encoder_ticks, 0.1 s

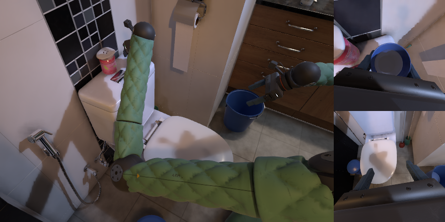R joints 58 36 -73 138 -137 74 40, 542 67 788, 38 55 -74, 82 -57 0, 90. L joints 39 46 -20 100 35 -85 -149, 899 500 837, 63 14 -77, 22 -98 0, 72. Torso joints 505. Camera 58 604 1409, 61 -20 -77, -28 -96 3
2702,2459,1217,3618,486,2886,2502,90,2493,2569,1822,3183,2446,1078,356,72,505

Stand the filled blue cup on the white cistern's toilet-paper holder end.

2702,2459,1216,3618,485,2886,2502,90,2485,2563,1830,3183,2439,1079,352,67,505
